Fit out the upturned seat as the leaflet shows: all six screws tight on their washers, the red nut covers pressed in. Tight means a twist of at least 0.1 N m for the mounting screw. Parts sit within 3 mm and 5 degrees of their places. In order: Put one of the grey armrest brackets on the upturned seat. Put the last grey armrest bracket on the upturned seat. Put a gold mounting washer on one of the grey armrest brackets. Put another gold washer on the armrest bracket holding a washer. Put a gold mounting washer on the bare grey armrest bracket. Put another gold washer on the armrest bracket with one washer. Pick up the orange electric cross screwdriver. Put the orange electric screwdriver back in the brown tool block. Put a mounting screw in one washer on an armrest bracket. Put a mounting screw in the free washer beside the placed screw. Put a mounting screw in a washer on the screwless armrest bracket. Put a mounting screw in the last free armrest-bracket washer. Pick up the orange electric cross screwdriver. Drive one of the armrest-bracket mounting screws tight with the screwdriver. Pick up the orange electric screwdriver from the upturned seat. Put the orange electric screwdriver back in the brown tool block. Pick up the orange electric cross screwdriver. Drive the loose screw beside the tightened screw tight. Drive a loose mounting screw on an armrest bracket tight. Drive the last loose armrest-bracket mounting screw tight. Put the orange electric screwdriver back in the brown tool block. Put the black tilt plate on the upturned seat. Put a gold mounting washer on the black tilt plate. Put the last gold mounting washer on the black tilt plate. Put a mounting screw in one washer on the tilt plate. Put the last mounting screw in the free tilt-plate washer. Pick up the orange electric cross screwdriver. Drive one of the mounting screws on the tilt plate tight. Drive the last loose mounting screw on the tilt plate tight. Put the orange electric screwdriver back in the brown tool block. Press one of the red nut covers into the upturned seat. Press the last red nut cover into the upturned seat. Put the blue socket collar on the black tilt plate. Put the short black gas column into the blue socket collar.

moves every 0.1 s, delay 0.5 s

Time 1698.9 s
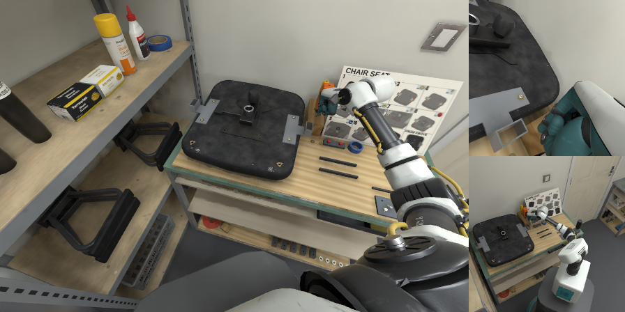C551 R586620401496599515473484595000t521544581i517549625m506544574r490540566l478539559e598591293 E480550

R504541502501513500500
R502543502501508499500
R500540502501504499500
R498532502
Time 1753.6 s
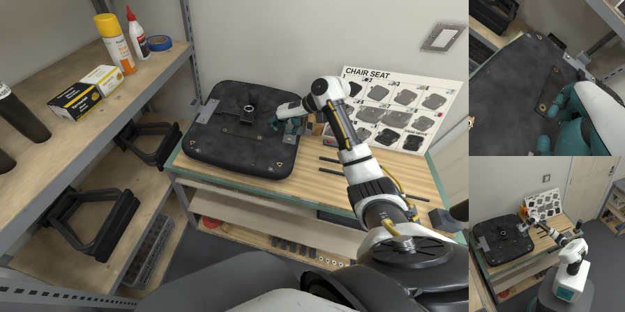C551 R545627382494600502405494530015t517526606i518568608m507543574r490541566l478539559e582601300 E480550

Rt500499501i499501502m500500501
Rt501494509i499509511m499501512
Rt500482517i501523517m498510532
Rt500470516i503531513m499539546
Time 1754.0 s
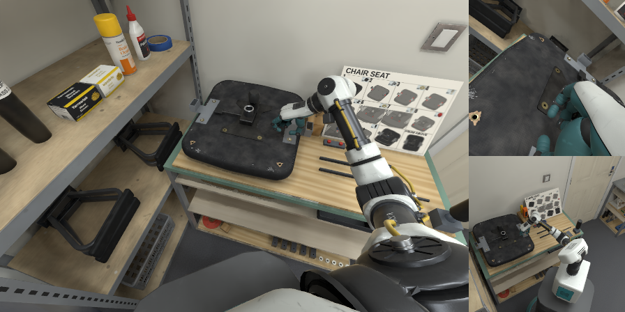C551 R542630383493600502404493528015t517526606i518568608m507543574r490541566l478539559e579604301 E480550

Rt500470508i505524505m501560537
Rt498479500i506511500m502545518
Ri504506499m501526502
Rm500511500
hold
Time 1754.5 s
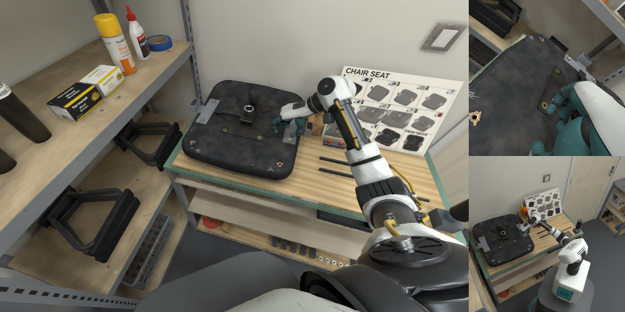C551 R542630383493600502404493528036t518514620i517585623m505547597r490541566l478539559e579604301 E480550

Rt499500500 B500500499
B500500492
B500500481
B500500468
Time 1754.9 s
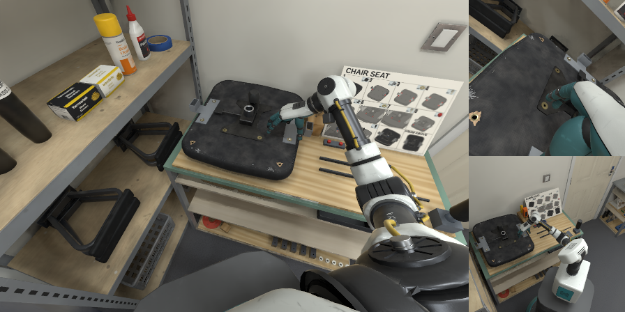C551 R542630383493600502404493528096t516488623i523605624m506600625r490541566l478539559e579604301 E480550

B500500456
B500500446
B499499437
B499499431
